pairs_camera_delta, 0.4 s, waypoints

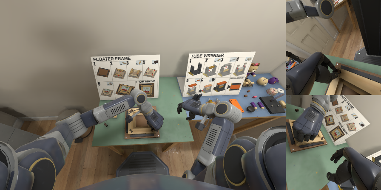R 230 111 635, 0 55 84, -61 -66 43, 38, tips 15 20 124, 24 73 125, 7 73 125, -10 40 66, -21 39 59. L 60 192 655, 2 56 83, -77 -52 36, 0, tips 15 -38 125, 16 -56 125, 7 -44 65, -10 -42 58, -22 -41 53. Base. Camera 710, 0 -55 -84

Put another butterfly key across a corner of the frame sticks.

R: position x=+0 y=+0 z=+0 thumb thumb_x=+0 thumb_y=+0 thumb_z=+0 index index_x=+0 index_y=+0 index_z=+0 middle middle_x=+0 middle_y=+1 middle_z=+0 ring ring_x=+0 ring_y=+0 ring_z=+0 little little_x=+0 little_y=+0 little_z=+0 | L: position x=-2 y=+2 z=+2 rotation rx=+0.0 ry=-0.3 rz=-0.4 thumb thumb_x=+1 thumb_y=-8 thumb_z=-2 index index_x=+1 index_y=+8 index_z=-2 middle middle_x=+0 middle_y=+0 middle_z=+0 ring ring_x=+0 ring_y=+0 ring_z=+0 little little_x=+0 little_y=+0 little_z=+1 | base forward=+0 left=+0 turn_left=+0.0
